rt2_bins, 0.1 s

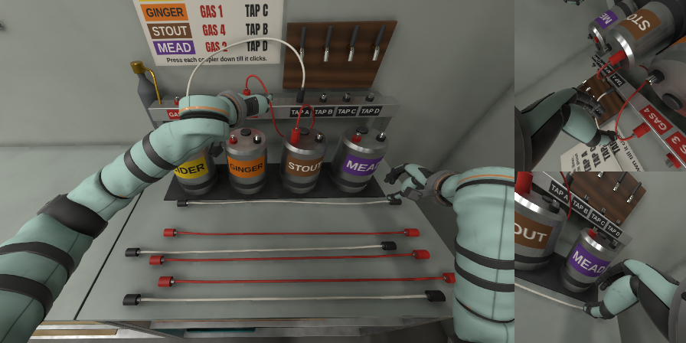R 522 -351 157, 26 15 -95, 93 -29 21, 34, tips 13 16 105, 17 63 106, 3 63 105. L 669 -1 320, 95 17 -25, -18 98 -3, 34, tips 13 -16 105, 18 -63 105, 4 -63 105. Base. Head 0 32. Camera 216 -20 532, 70 1 -71, 0 -100 -2

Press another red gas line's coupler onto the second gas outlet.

0 127 127 127 125 130 130 146 128 128 128 128 128 128 128 128 128 120 130 127 124 133 135 145 128 128 128 128 128 128 128 128 128 128 128 128 128 128
